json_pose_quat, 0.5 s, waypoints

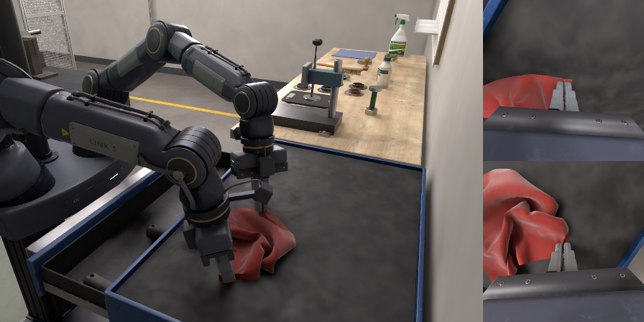R 687 -221 123, 18 11 -98, 52 -86 0, 3. L 663 -12 123, 15 -15 -98, 71 70 0, 2. Camera 894 -634 572, -36 81 -46, 91 42 1
{"right": {"position": [0.687, -0.221, 0.123], "rotation": [0.028, -0.958, -0.267, -0.104], "gripper": 0.003}, "left": {"position": [0.663, -0.012, 0.123], "rotation": [0.099, 0.382, 0.918, -0.041], "gripper": 0.002}}

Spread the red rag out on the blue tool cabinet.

{"right": {"position": [0.696, -0.220, 0.158], "rotation": [0.030, -0.958, -0.268, -0.101], "gripper": 0.006}, "left": {"position": [0.673, 0.005, 0.139], "rotation": [0.097, 0.380, 0.919, -0.041], "gripper": 0.005}}
